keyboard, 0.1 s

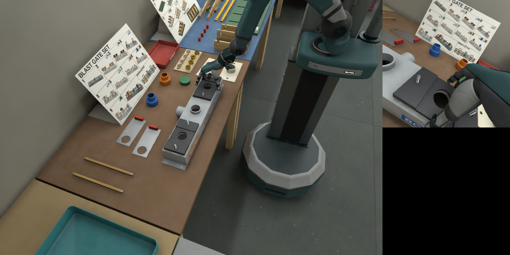R 38 902 990, -10 96 -26, -93 0 37, 67, tips 15 -9 124, 15 102 125, 6 45 63. Base. Camera 1801, -3 78 63, 100 4 0

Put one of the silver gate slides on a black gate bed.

> z4
